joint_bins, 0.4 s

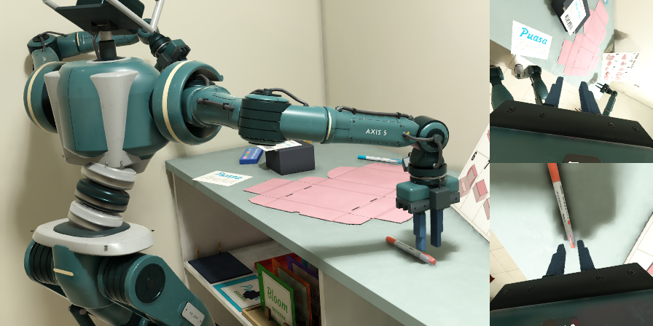R joints 86 123 -99 80 95 -78 -101, 98 -716 843, 0 0 -100, 85 -53 0, 24. L joints 120 52 -103 107 139 -59 47, 424 85 1084, 1 -71 -71, 0 -71 71, 32. Torso joints 328. Base. Camera -1076 -1148 1338, 79 56 -25, 56 -82 -8

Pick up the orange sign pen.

131 124 116 123 129 137 126 55 128 128 128 128 128 128 128 73 128 128 128 128
